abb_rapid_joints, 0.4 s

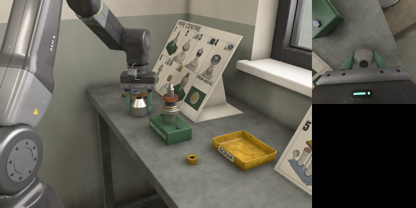R joints -36 42 83 0 55 -15, 519 250 24, 0 0 -100, -78 63 0, 58. Torso joints 380. Base. Camera 28 -523 425, 54 74 -39, 81 -59 0
MoveAbsJ [-35.8,41.8,82.8,0.0,55.4,-15.3], vmax, fine, tool0;
g_MoveTo 57.5;
Set_torso [380.0];
Set_base [0.0,0.0,0.0];

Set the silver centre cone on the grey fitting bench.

MoveAbsJ [-35.8,42.2,83.0,0.0,54.8,-15.2], vmax, fine, tool0;
g_MoveTo 47.5;
Set_base [0.0,-0.2,0.0];
